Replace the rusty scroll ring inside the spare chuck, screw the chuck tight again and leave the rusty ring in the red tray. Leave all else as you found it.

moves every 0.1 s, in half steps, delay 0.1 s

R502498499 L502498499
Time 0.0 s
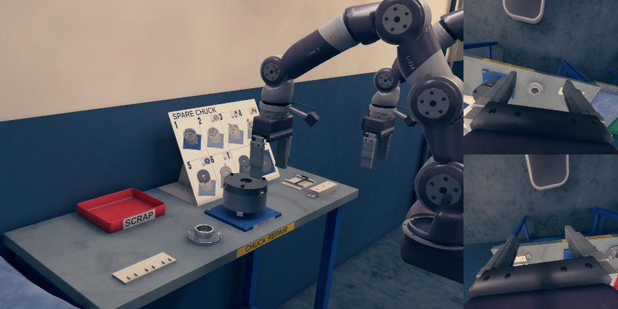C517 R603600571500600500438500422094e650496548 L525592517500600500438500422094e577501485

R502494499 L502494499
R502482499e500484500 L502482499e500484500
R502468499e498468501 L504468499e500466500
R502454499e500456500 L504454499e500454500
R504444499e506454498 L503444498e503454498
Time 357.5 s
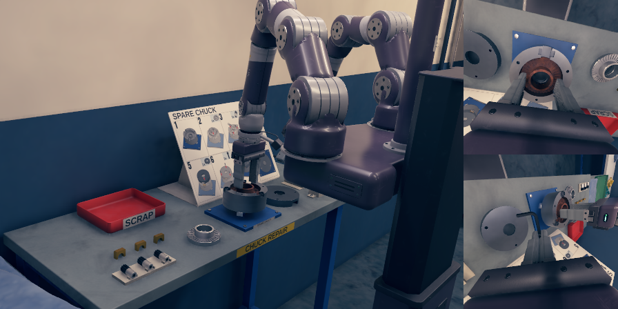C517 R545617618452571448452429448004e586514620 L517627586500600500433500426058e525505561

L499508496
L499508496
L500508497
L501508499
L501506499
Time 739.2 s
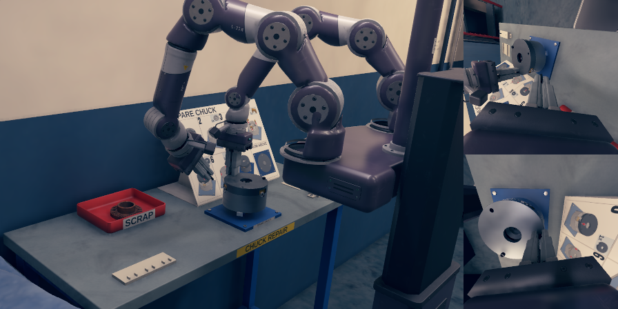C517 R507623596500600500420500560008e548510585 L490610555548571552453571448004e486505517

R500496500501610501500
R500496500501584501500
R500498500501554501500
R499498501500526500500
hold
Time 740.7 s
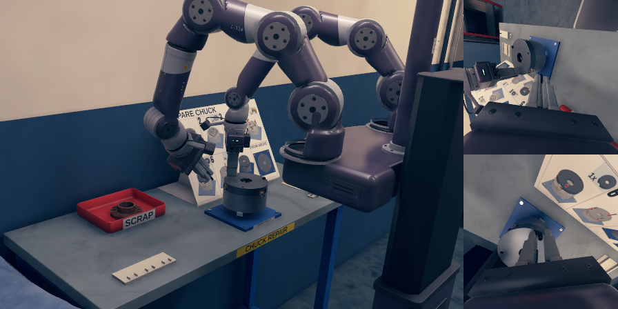C517 R507623596500600500495500600017e548510584 L490610555548571552453571448004e486505517

hold
R503498500500484500500
R504498502500464500500
R503498500500432500500
R503498500500402500500
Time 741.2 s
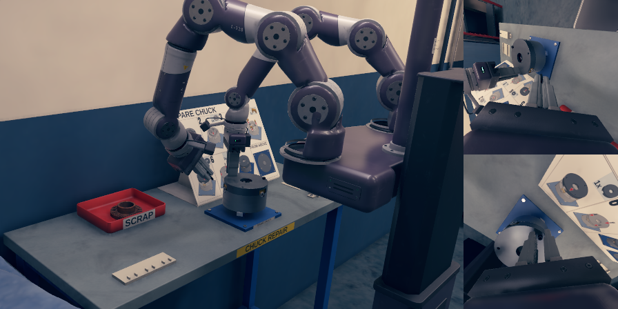C517 R507623596500600500477500597017e548510584 L490610555548571552453571448004e486505517

R503498500500386500500
R503498500500384500500
R503498500500384500500
R503498500500384500500
R503500500500384500500
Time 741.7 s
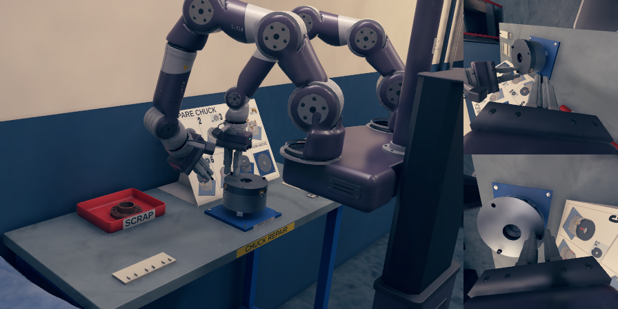C517 R507623596500600500405500532017e548510584 L490610555548571552453571448004e486505517

R503500500499384499500
R503498500499384499500
R503498500500386500500
R503498500499386501500
R504498499500384500500
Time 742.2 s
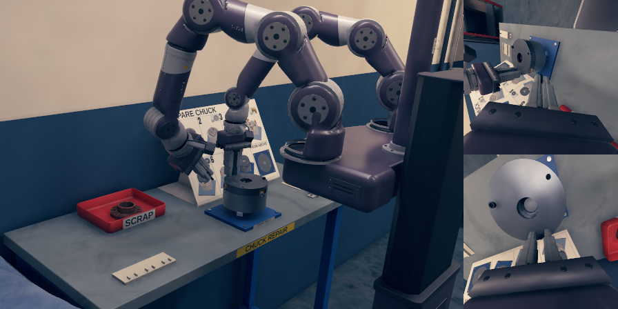C517 R507623596500600500425500434017e548510584 L490610555548571552453571448004e486505517

R503498500500384500500
R503498500500384500500
R503498500500384500500
R503498500500384500500
R503498500500384500500
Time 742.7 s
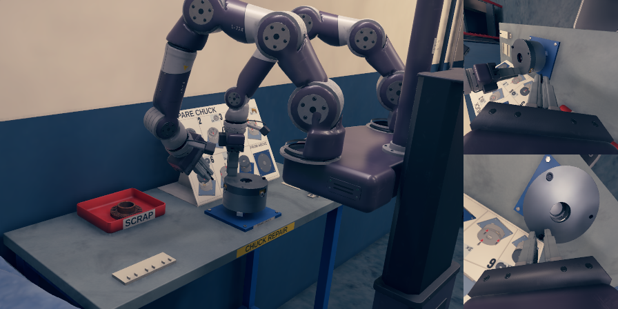C517 R507623596500600500520500402017e548510584 L490610555548571552453571448004e486505517

R504498502500384500500
R504498502500384500500
R503500500499384501500
R501500499499384501500
R503498500501384501500
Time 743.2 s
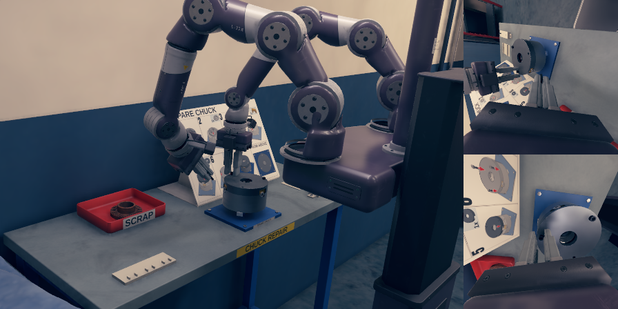C517 R507623596500600499595499468017e548510585 L490610555548571552453571448004e486505517

R503498500501384501500
R504498499500384500500
R503498500500386500500
R503498500499390501500
R503498500499416501500
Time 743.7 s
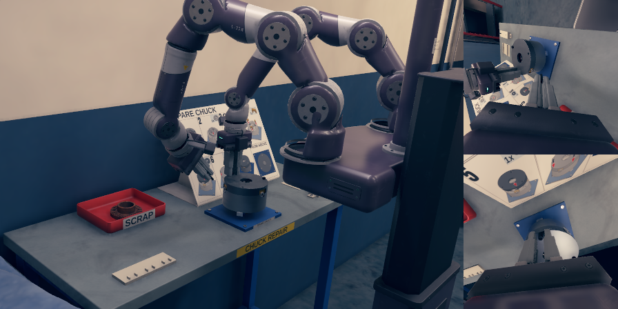C517 R507623596500600500575500566017e548510584 L490610555548571552453571448004e486505517

R504498499500446500500
R504498499501474501500
hold
hold
R501498501500500500483
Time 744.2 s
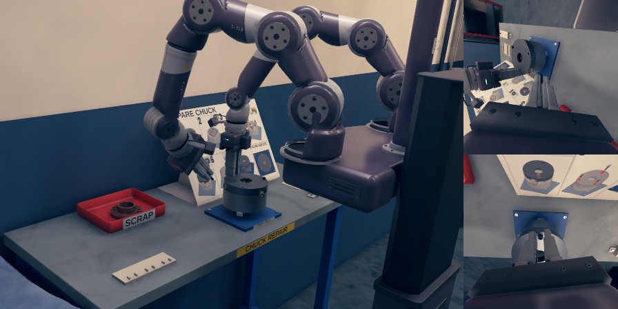C517 R507623595500600500548500588017e548510584 L490610555548571552453571448004e486505517

hold
R503498500
hold
R503498500500504500500
R503498500500516500500
R503498500500534500500
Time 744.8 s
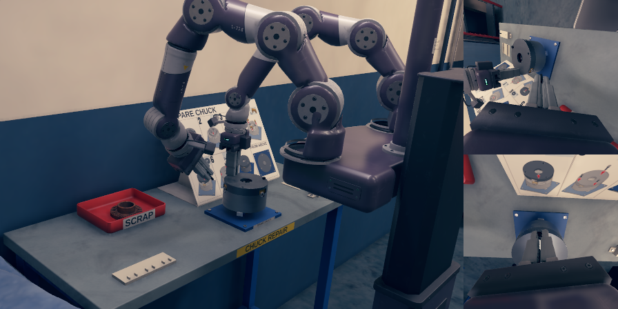C517 R507623595500600500549500587009e548510584 L490610555548571552453571448004e486505517

R503498500500568500500
R503498500500598500500
R503498500500612500500
R503498500500616500500
R503498500500616500500
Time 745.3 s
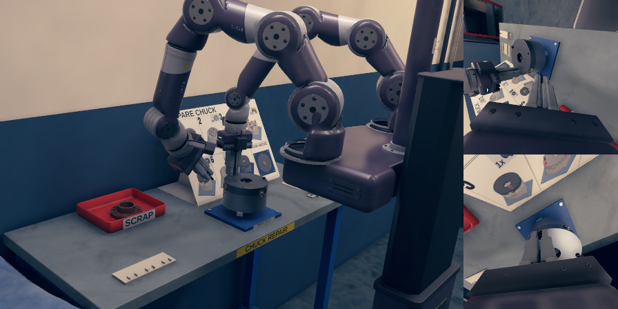C517 R507623595500600500592500539009e548510584 L490610555548571552453571448004e486505517

R504498502500616500500
R504498502500616500500
R504498502500616500500
R504498502500616500500
R506498500500616500500
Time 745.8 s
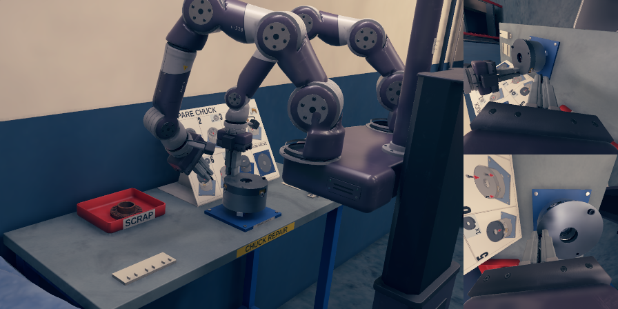C517 R507623595500600500580500439009e548510584 L490610555548571552453571448004e486505517

R506498500500616500500
R506498500500614500500
R506498500500614500500
R506498500499616499500
R506496500499616499500
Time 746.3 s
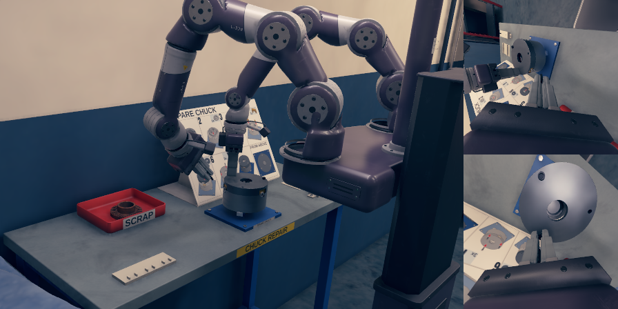C517 R507623595500600500488500401009e548510584 L490610555548571552453571448004e486505517

R506496500500616500500
R506496500500616500500
R503496500500616500500
R503498500500616500500
R503498500500616500500
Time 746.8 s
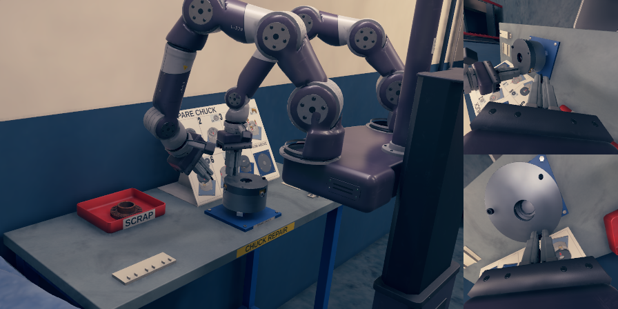C517 R507623596500600500408500461009e548510584 L490610555548571552453571448004e486505517

R503498500500616500500
R503498500500616500500
R503498500500616500500
R503496500500616500500
R503496500500616500500
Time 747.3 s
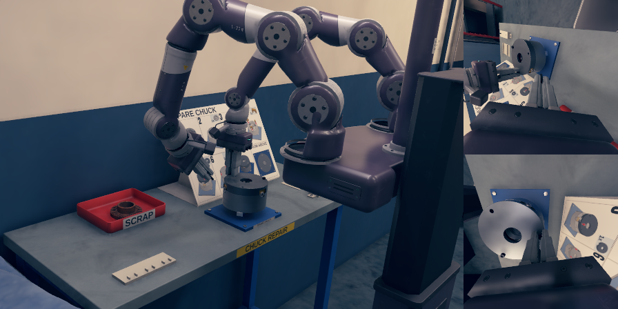C517 R507623595500600500420500561009e548510584 L490610555548571552453571448004e486505517

R503498500500610500500
R503498500500584500500
R503498500501554501500
R503498500501526501500
hold
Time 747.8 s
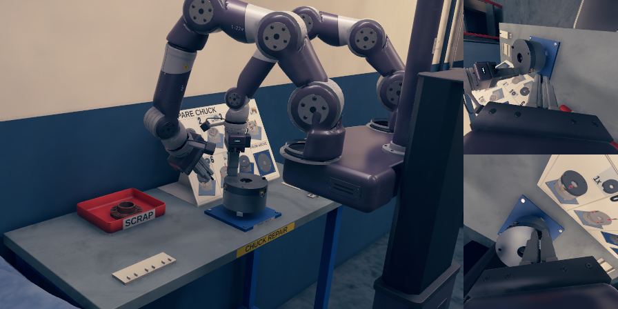C517 R507623595500600500491500600009e548510584 L490610555548571552453571448004e486505517

hold
R503498500500500500514
R503498500500500500508
hold
hold
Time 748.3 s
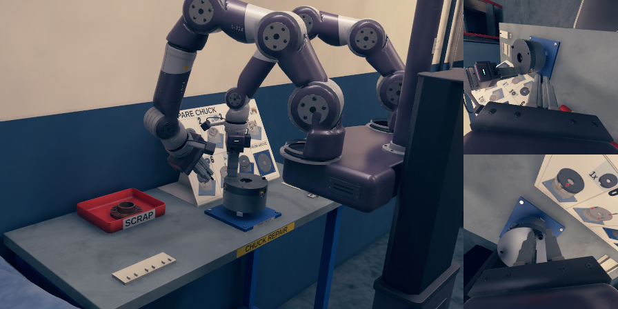C517 R507623595500600500495500600021e548510584 L490610555548571552453571448004e486505517

R503498500
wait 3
R503498500500484500500
R503498500500464500500
R503498500500432500500
R503498500500402500500
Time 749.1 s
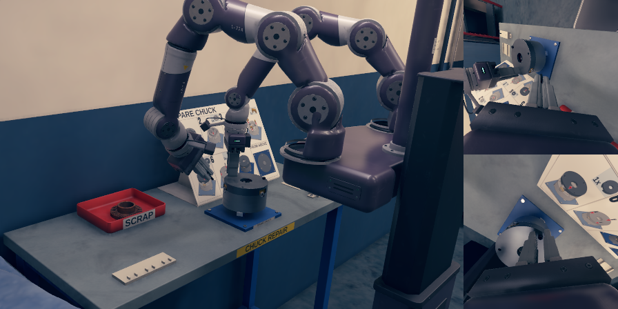C517 R507623595500600500483500598017e548510584 L490610555548571552453571448004e486505517

R503498500500388500500
R503498500500384500500
R504498499499384501500
R504498499499384501500
R503498500500384500500
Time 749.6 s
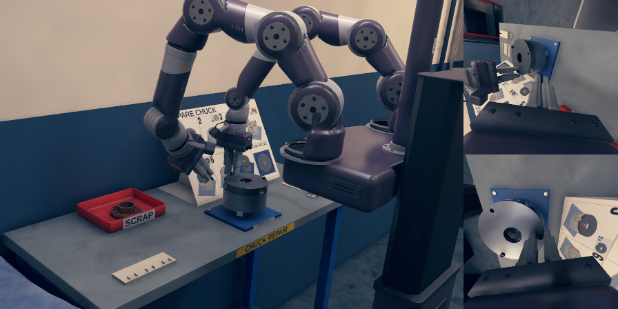C517 R507623595500600500409500542017e548510584 L490610555548571552453571448004e486505517

R503498500500384500500
R503498500500384500500
R503498500500384500500
R501498501500384500500
R503498500500384500500
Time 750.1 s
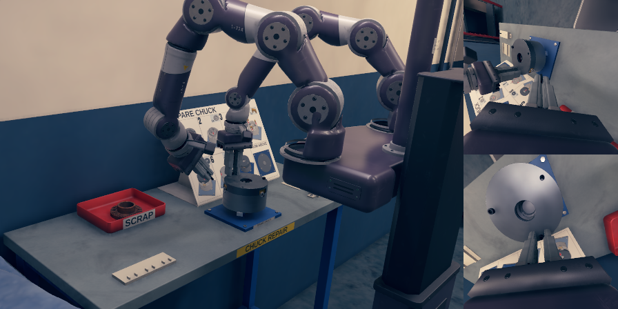C517 R507623595500600500419500442017e548510584 L490610555548571552453571448004e486505517

R503498500500384500500
R503498500500384500500
R503498500500384500500
R503498500500386500500
R503498500500386500500
